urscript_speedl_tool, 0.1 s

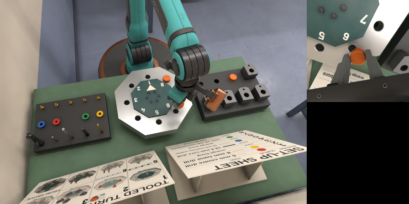R 113 649 347, 1 100 0, 64 -1 77, 30. Camera 777, 2 88 47, 100 -3 0

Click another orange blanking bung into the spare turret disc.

speedl(in_tool([0.000, -0.013, 0.018, 0.00, 0.00, 0.00]), a=5)
rq_move(254)
